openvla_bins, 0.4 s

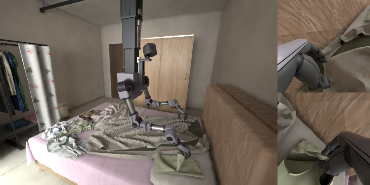R 369 512 937, 10 97 24, 98 -6 -18, 0, tips 15 45 121, 21 57 126, 5 56 125, -11 50 122, -29 51 109. L 529 323 1405, 9 98 15, -69 -4 72, 41, tips 15 -19 125, 23 -74 126, 5 -75 125, -13 -75 121, -34 -76 109. Base. Camera 1380, 1 -97 -25

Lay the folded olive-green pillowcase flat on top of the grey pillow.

157 149 130 126 130 123 0 128 128 128 128 128 128 128 128 128 128 128 128 128 128 128 128 128 128 128 128 128 108 128 128 128 128 128 128 128 128 128 128 128 128 128 128 128 128 128 128
